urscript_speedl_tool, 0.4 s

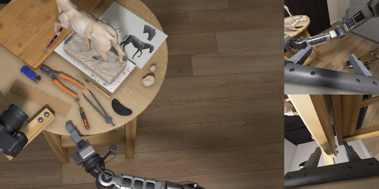R -191 1455 465, -59 0 81, 0 100 0, 64. L 3 1354 48, 50 43 75, 70 32 -64, 110. Camera 2293, 3 92 38, 100 -4 0

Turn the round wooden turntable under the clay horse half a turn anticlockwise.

speedl(in_tool([0.001, 0.000, -0.001, 0.00, 0.00, 0.00]), a=5) # right
rq_move(254) # right
speedl(in_tool([0.000, 0.000, 0.000, 0.00, 0.00, 0.00]), a=5) # left
rq_move(0) # left
